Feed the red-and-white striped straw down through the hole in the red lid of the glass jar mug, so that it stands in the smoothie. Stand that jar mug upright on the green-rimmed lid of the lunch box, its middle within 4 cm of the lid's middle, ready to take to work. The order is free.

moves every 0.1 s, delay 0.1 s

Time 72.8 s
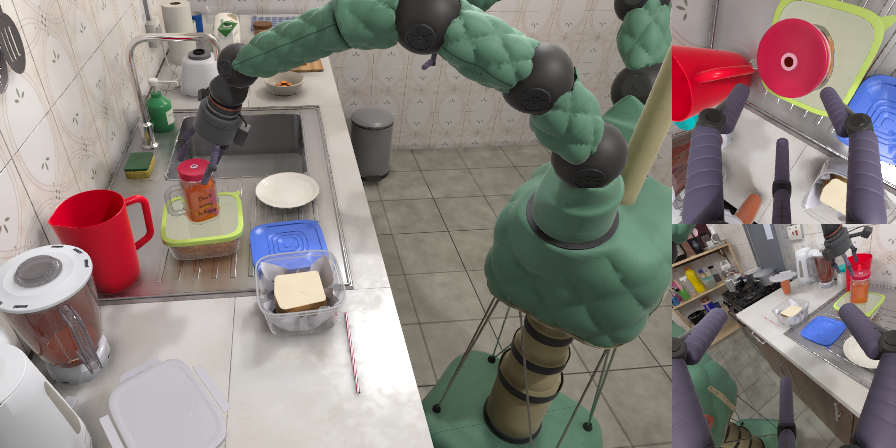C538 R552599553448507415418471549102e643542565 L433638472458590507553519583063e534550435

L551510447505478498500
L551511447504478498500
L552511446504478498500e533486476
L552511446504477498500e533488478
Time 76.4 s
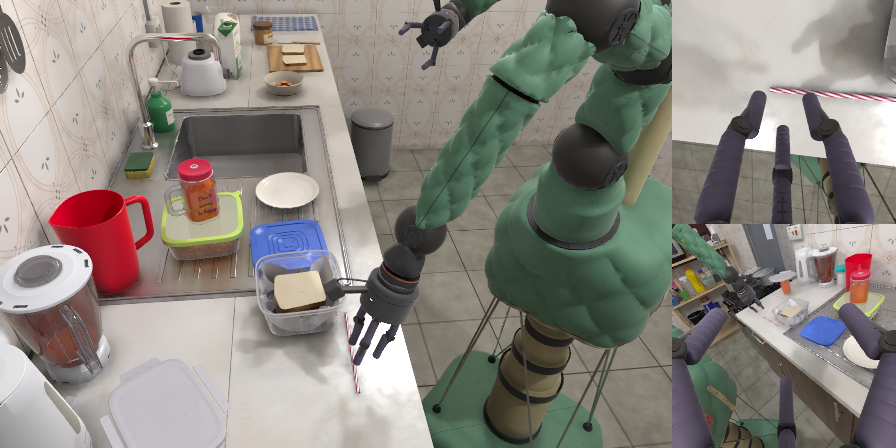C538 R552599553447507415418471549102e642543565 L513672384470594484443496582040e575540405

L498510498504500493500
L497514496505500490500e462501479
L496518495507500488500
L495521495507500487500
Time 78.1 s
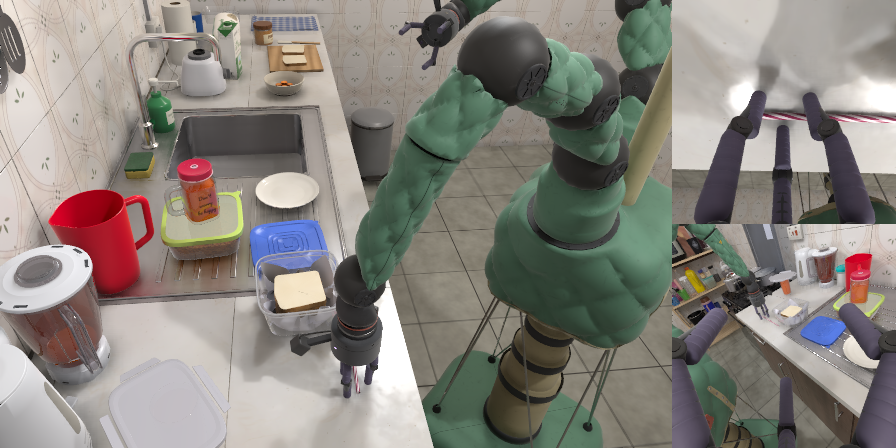C538 R552599553447507415418471549102e643543565 L509690382500600500442500581040e547551391

hold
hold
hold
hold
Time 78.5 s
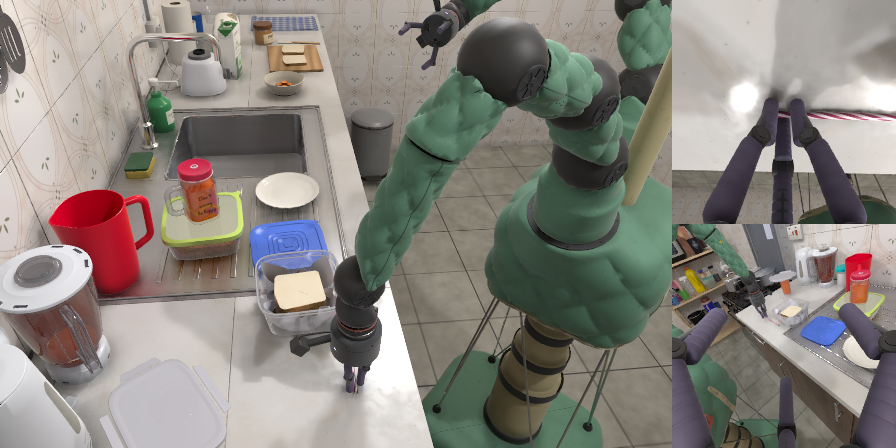C538 R552599553447507415418471549102e643543565 L509690381500600500442500581013e547551390

hold
L502497501
L501493501499501501500
L500483501497503503500
L498471500495505505500
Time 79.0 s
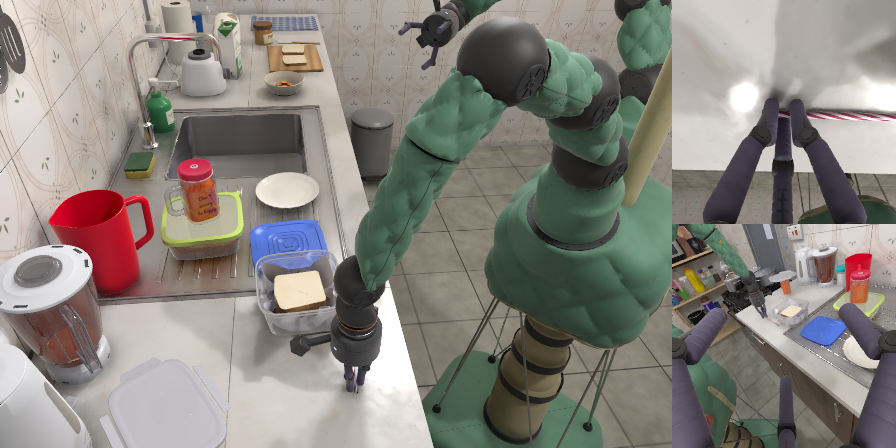C538 R552600553447507415418471549102e643543565 L509690382500600500442500582013e548550391

L496459500492508508500
L494451501490511510500
L493446502488514512500
L493443504487515514500
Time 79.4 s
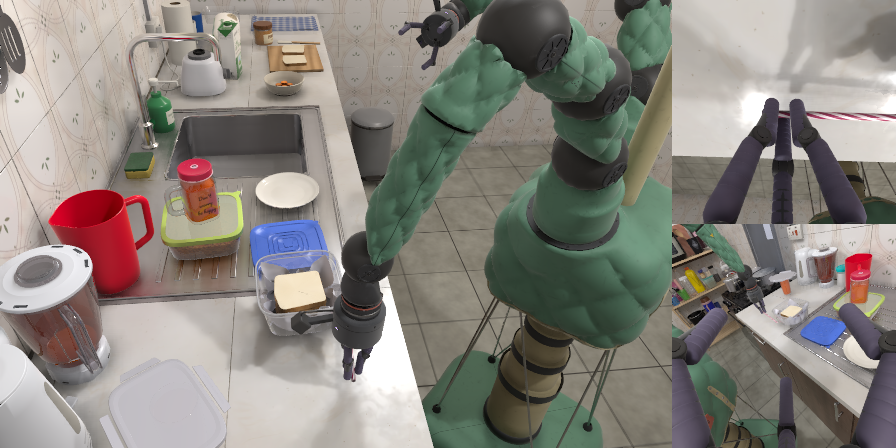C538 R552599553447507415418471549102e643543565 L507678382491599491450503586013e557539396

L494443506487515514500
L493444508487515514500
L488446513487515513500
L481448519487515513500
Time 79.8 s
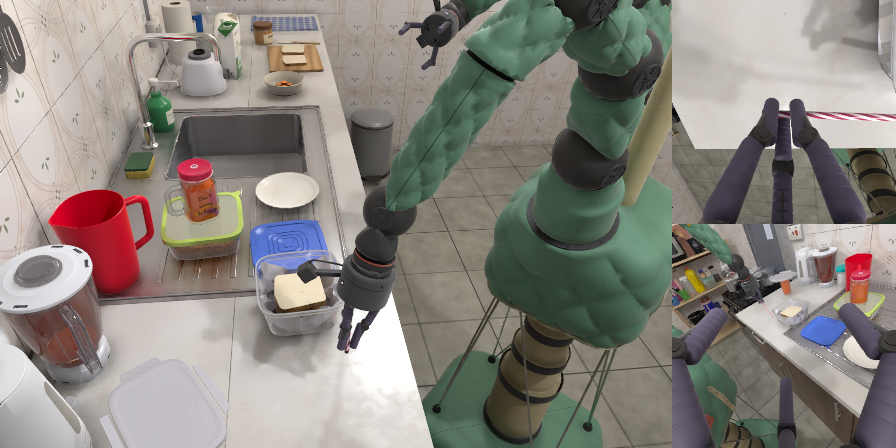C538 R552599553448507415418471549102e643543565 L505662383475595481462508592013e568531402

L471452527487515513500
L462455534487515514500
L456459539487514514500
L453460542487514514500
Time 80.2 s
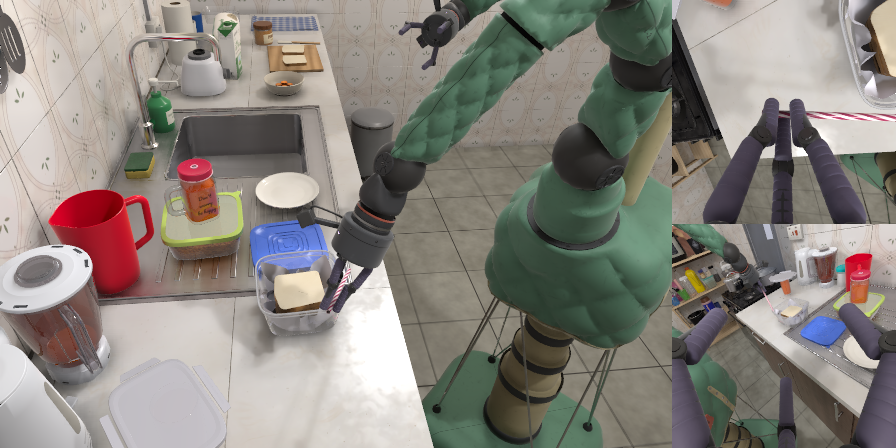C538 R552599553447507415418471549102e643543565 L495645392457586473478519596013e581529409

L452461544487515514500
L452461545487515514500
L453460547487515514500
L454460549487515514500
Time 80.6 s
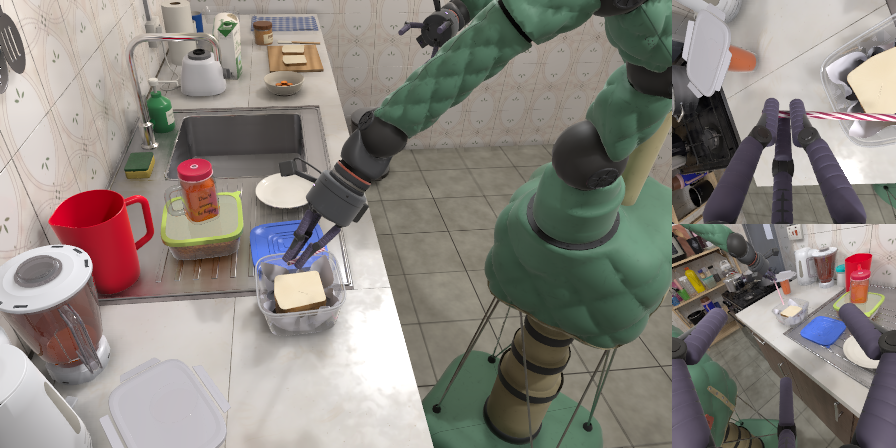C538 R552599553447507415418471549102e643543565 L480634406440574469489530595013e581531412

L456461550487516515500
L457462551487516515500
L458463552487516515500
L459463553487516515500
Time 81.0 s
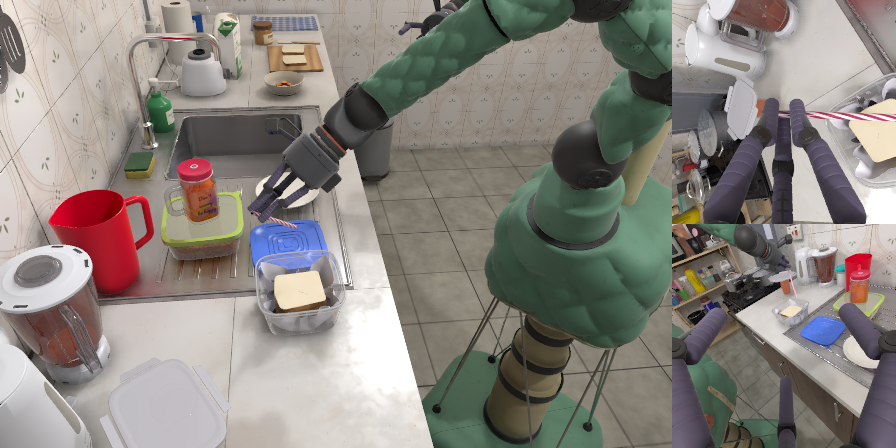C538 R552599553447507415418471549102e643543565 L465622422425559471499543590013e577534415

L460464554486516515500
L462465555486516515500
L464467555486516515500
L465467554486516515500
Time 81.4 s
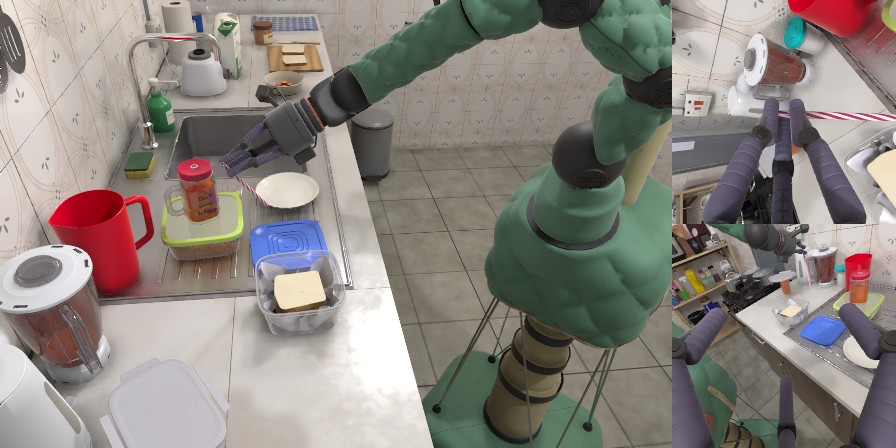C538 R552599553447507415418471549102e643543565 L452611440412542477506556582013e570537420

L467469554486516515500
L468470554486516514500
L469472554486516515500
L469473554486516515500
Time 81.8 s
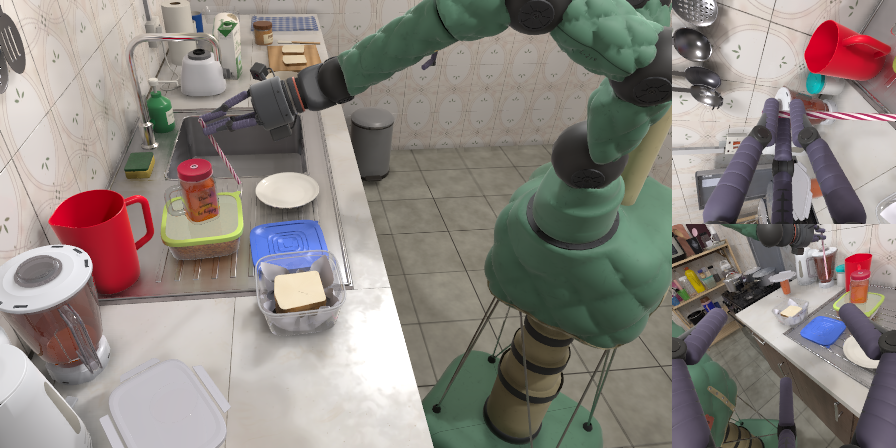C538 R552599553447507415418471549102e643543565 L443603455405527486509568573013e565540424

L471475553486517515500
L473478551486516514500
L477483545487515513500
L481490539489513511500
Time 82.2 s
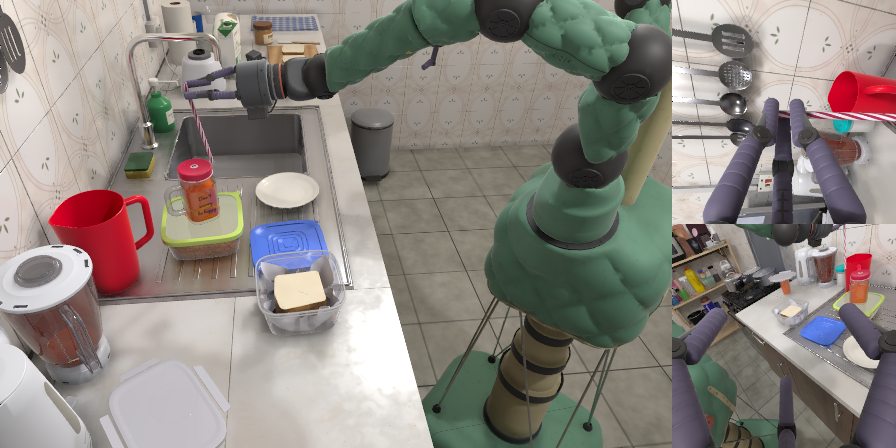C538 R552599553447507415418471549102e643543565 L432594474400509502508581558013e557546432

L486501528492509508500
L491510518495506505500
L495517509497503503500
L499519503
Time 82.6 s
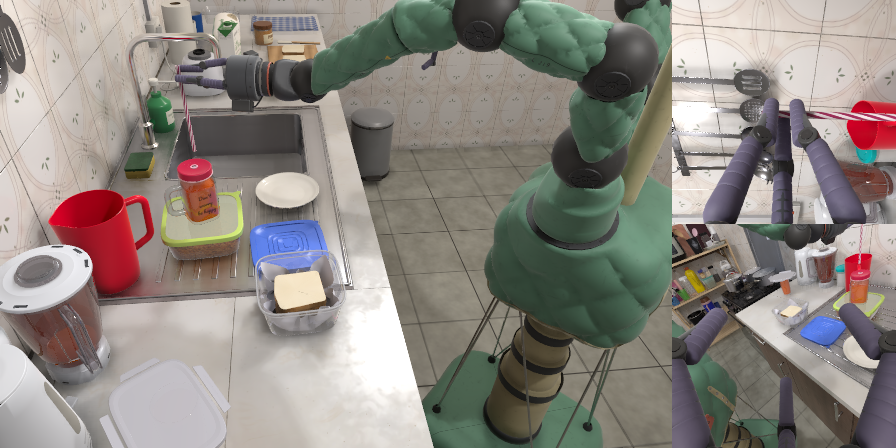C538 R552599553447507415418471549102e643543565 L427595484401501512507586550013e552551435

L500516500
L501512499
L501507499
hold
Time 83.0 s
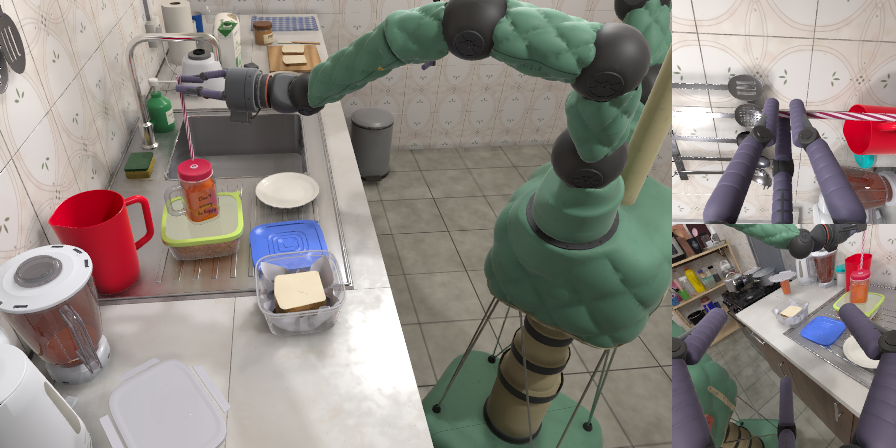C538 R552599553447507415418471549102e643543565 L427599484401500512506587550013e550553436

hold
hold
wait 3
L502500499
L502501499
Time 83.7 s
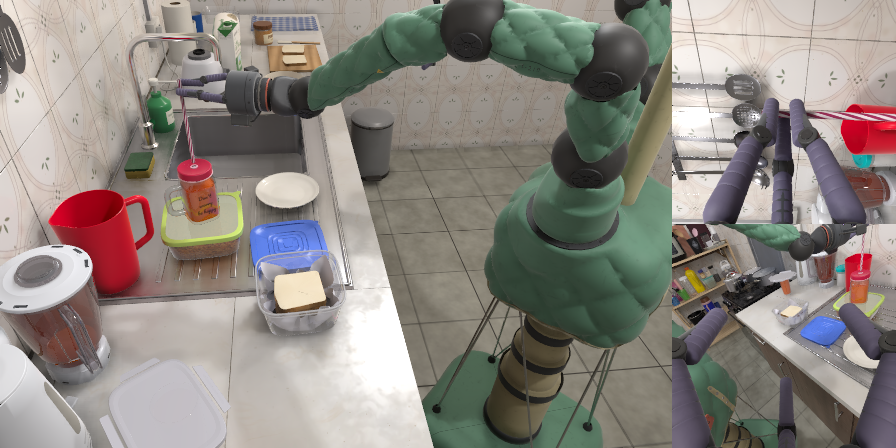C538 R552599553447507415418471549102e643543565 L427601484401500512506587550013e550554436

L501503498
L501504499
L501505499
L501505499
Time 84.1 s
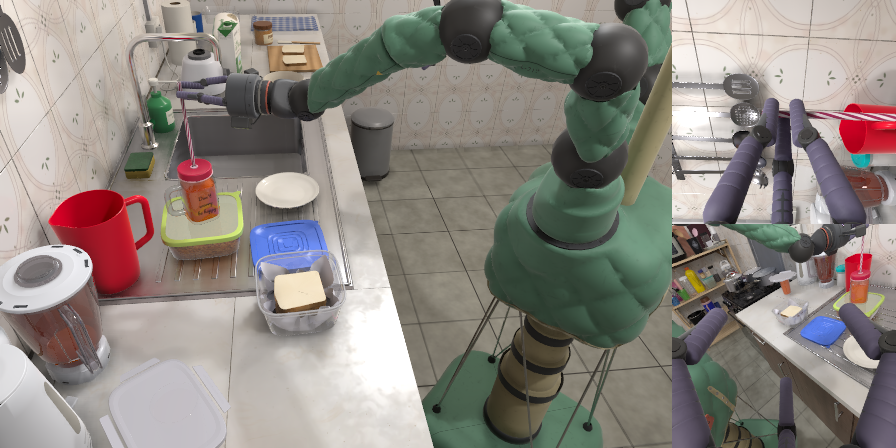C538 R552599553447507415418471549102e643543565 L427602484401500512506587550013e549555436

L501504499
hold
L502501500
hold
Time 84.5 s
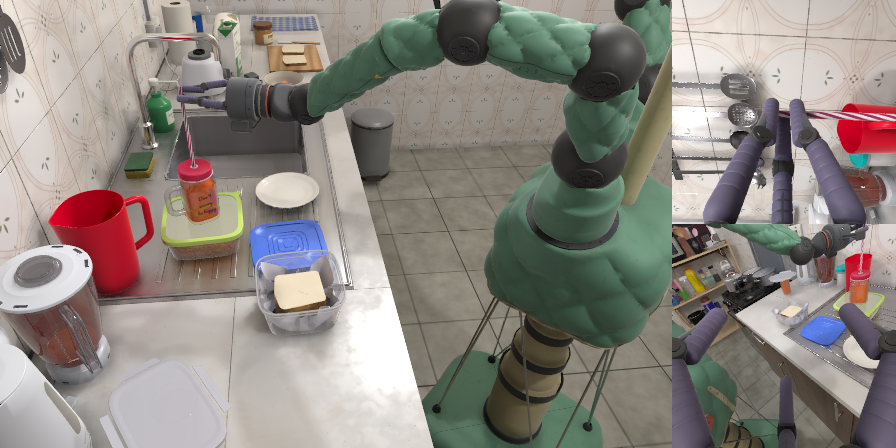C538 R552599553447507415418471549102e643543565 L427604484401500512506587550013e549555436

hold
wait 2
L501502500
L501507499
L501517499
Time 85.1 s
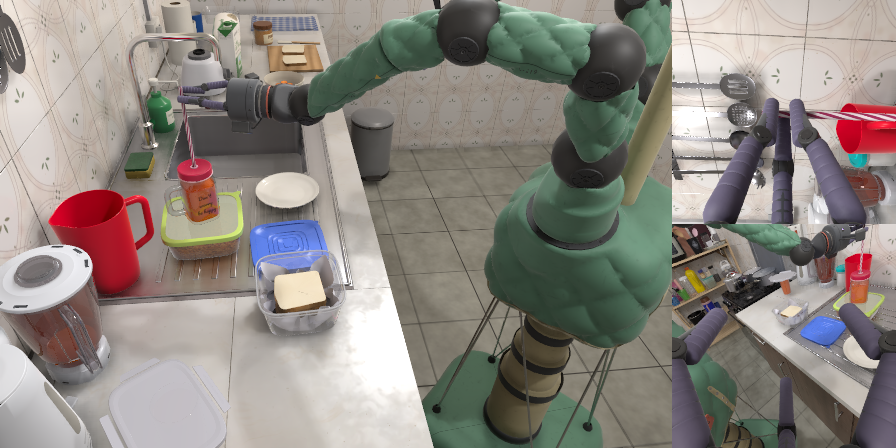C538 R552599553447507415418471549102e643543565 L427604484401500512506587550013e549556436

L501527499
L501536500
L501543500
L501545499
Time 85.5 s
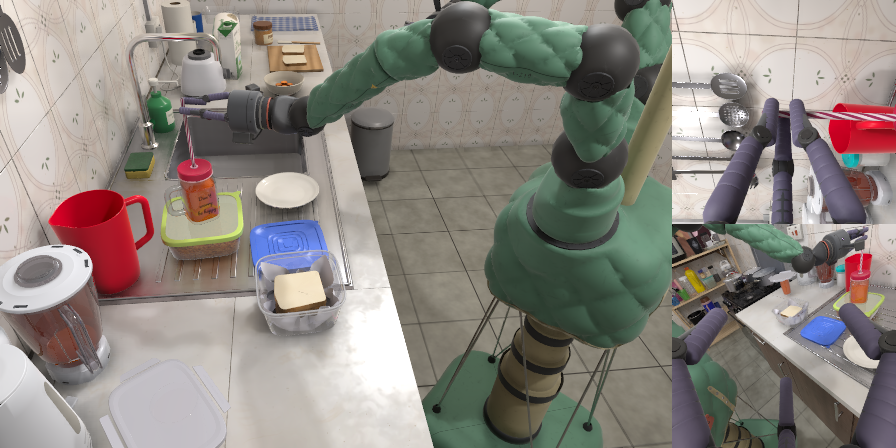C538 R552599553447507415418471549102e643543565 L427612484401500512506587550013e547560437

L501544500
L501539499
L502534500
L502524499
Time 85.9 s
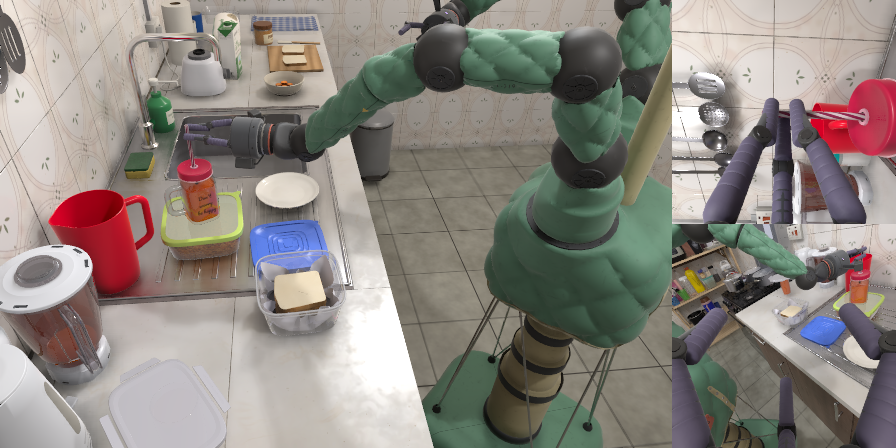C538 R552599553447507415418471549102e643543565 L426628484401500512506587550013e541570440

L502514500
hold
L501501500
hold
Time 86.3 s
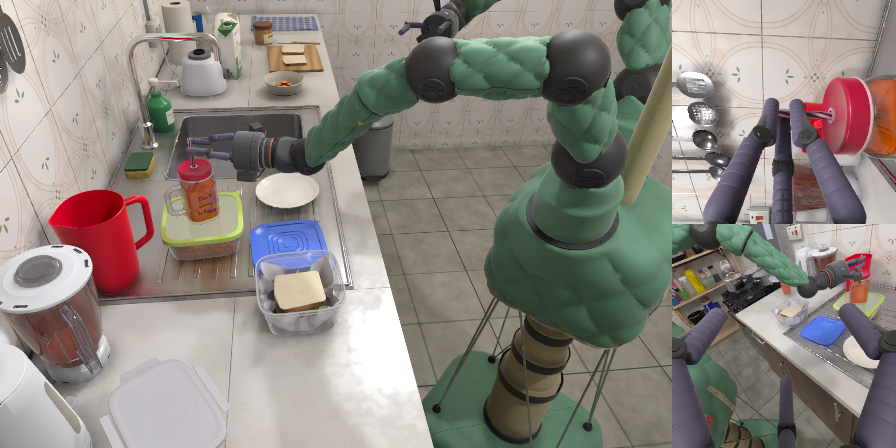C538 R552599553447507415418471549102e643543565 L427633484401500512506587550013e540572440

hold
hold
L501498499500500500523
hold
hold
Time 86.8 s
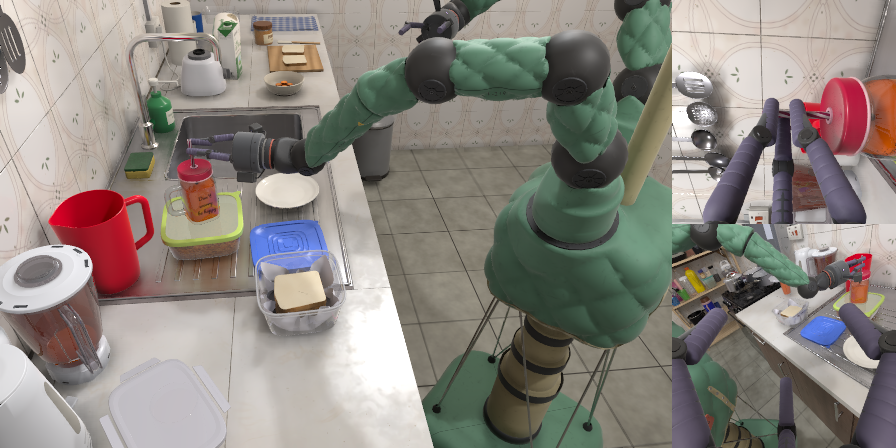C538 R552599553447507415418471549102e643543565 L426633484401500512506587550014e540573441

hold
L502499500
hold
hold
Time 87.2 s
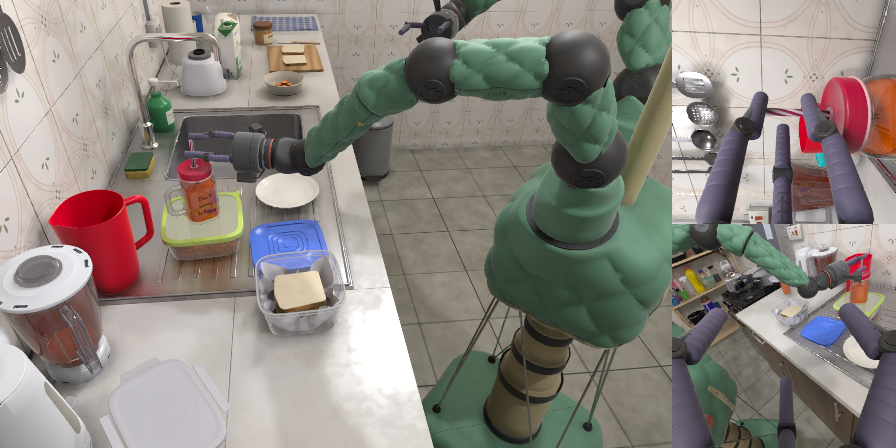C538 R552599553447507415418471549102e643543565 L427633484401500512506587550036e540572441

L505498499
L509497499
L517495498
L524492497500500499540
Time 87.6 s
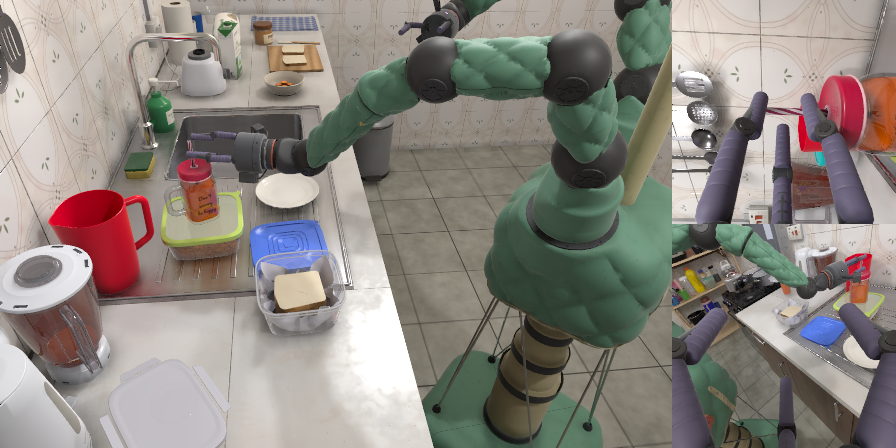C538 R552599553447507415418471549102e643543565 L428633484401500512506587550036e540572440

L533487496500500496540
L540481495499500493540e529469489
L545473495499500489540
L547468494498500486540
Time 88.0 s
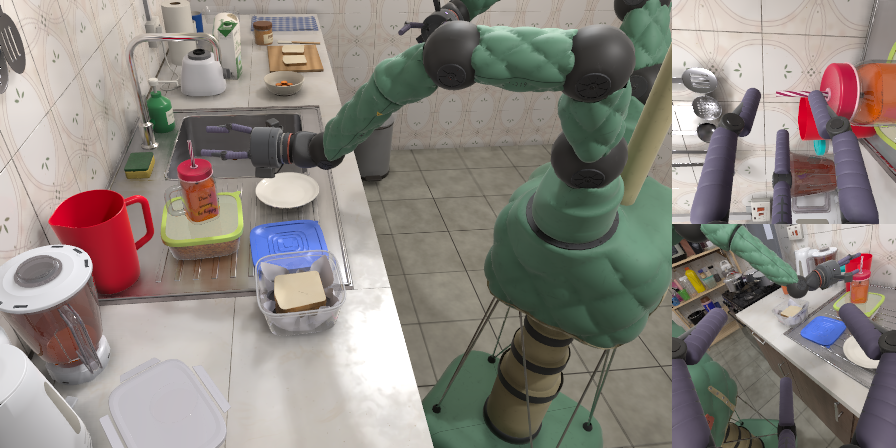C538 R552599553448507415418471548102e643543565 L438630482401505512511586549060e546565438

L545466495498500485533
L540468495498500486500
L530475497499501489500
L521482497499500492500
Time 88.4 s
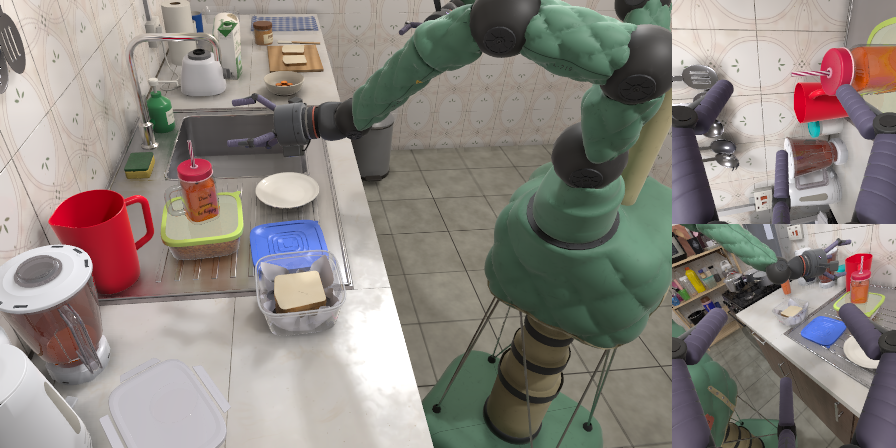C538 R553599553448507415418471548102e643543565 L453619480403521512524585547102e562548430

L512490498500500495500
L506494499500500497500
hold
hold
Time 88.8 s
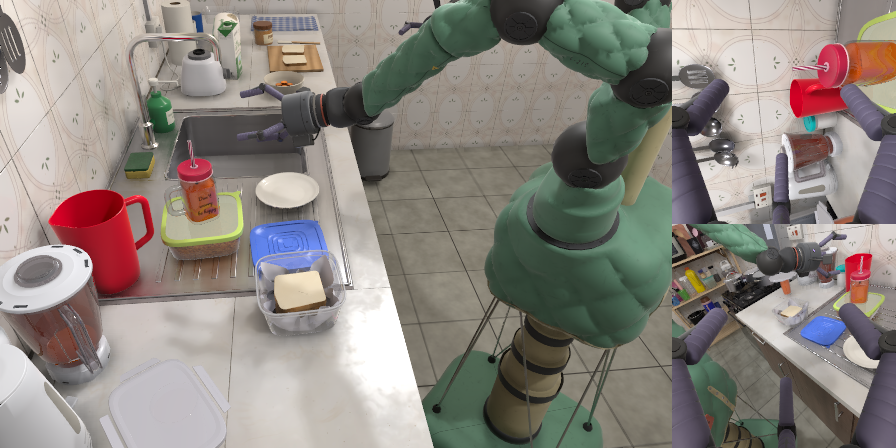C538 R552600553447507415418471549102e643543565 L455617480404526512529584547102e565545429

hold
hold
hold
hold
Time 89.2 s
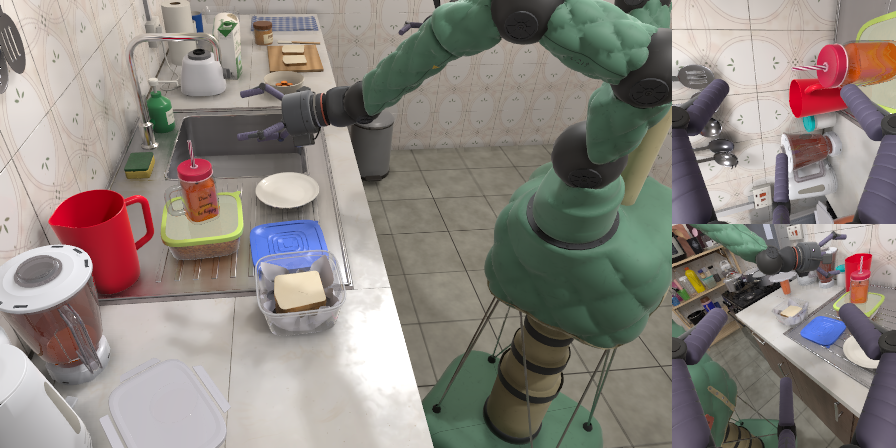C538 R552599553447507415418471549102e643543565 L455617480404526512529584547102e565545429

L501498499
hold
hold
hold
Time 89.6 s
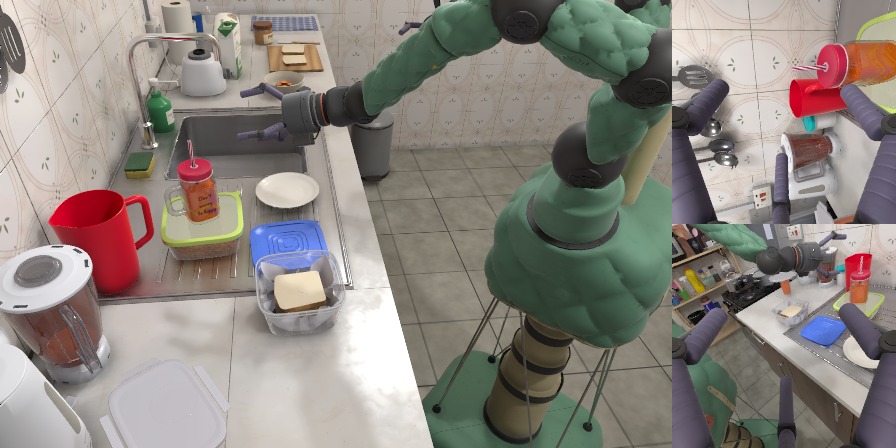C538 R552599553447507415418471549102e643543565 L455617480404526512529584547102e565545429

done
